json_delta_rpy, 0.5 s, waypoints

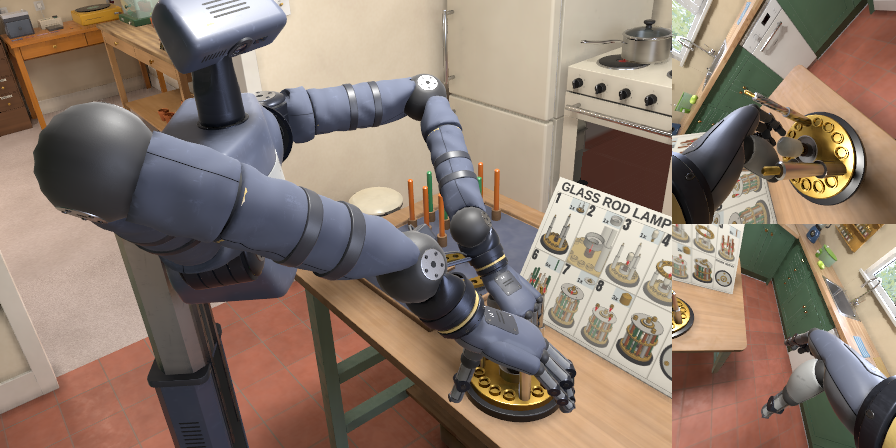R 414 -372 340, 0 0 -100, 100 0 0, 96, tips 15 -12 123, 21 106 124, 4 106 125, -13 107 122, -28 104 102. L 505 -21 113, 13 7 -99, -50 87 0, 27, tips 15 -18 124, 15 -76 125, 6 -43 74, -10 -40 63, -21 -39 59. Base. Camera 287 -917 892, -8 87 -49, 99 3 -11

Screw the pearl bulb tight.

{"right": {"position": {"x": 0.0, "y": 0.0, "z": 0.1}, "rotation": {"roll": 0.1, "pitch": 0.1, "yaw": 0.0}}, "left": {"position": {"x": 0.1, "y": 0.6, "z": 0.0}, "rotation": {"roll": 0.0, "pitch": 0.0, "yaw": 5.7}, "thumb": {"thumb_x": 0.1, "thumb_y": 0.0, "thumb_z": 0.0}, "index": {"index_x": 0.7, "index_y": 0.0, "index_z": -0.2}, "middle": {"middle_x": 0.0, "middle_y": 0.0, "middle_z": 0.3}, "ring": {"ring_x": 0.0, "ring_y": 0.0, "ring_z": 1.9}, "little": {"little_x": 0.5, "little_y": 0.1, "little_z": -0.2}}, "base": {"forward": 0.0, "left": 0.0, "turn_left": -0.1}}
